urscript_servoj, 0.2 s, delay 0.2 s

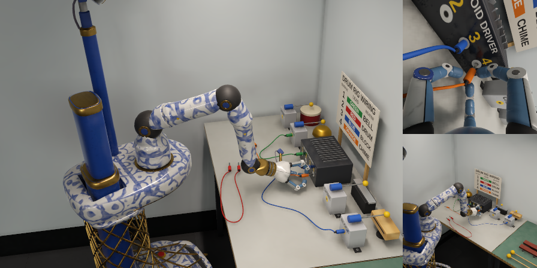R joints 44 61 7 112 -14 -59 56, 580 -332 38, 84 -38 -38, -19 -87 46, 28, tips 0 -22 133, 19 11 132, -19 11 133. Torso joints 536. Base. Camera -485 -1413 1188, 41 75 -53, 86 -51 -6
servoj([0.7715, 1.0659, 0.1308, 1.9558, -0.2525, -1.0368, 0.9698])
rq_move(204)
set_thumb([0.000, -0.022, 0.133])
set_index([0.019, 0.011, 0.132])
set_middle([-0.019, 0.011, 0.133])
set_torso([0.536])
set_base([0.000, 0.000, 0.0000])

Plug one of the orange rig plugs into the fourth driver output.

servoj([0.7744, 1.0630, 0.1295, 1.9899, -0.2519, -1.0668, 0.9631])
rq_move(211)
set_thumb([0.000, -0.020, 0.132])
set_index([0.018, 0.010, 0.132])
set_middle([-0.018, 0.011, 0.133])
set_base([0.000, 0.000, -0.0003])
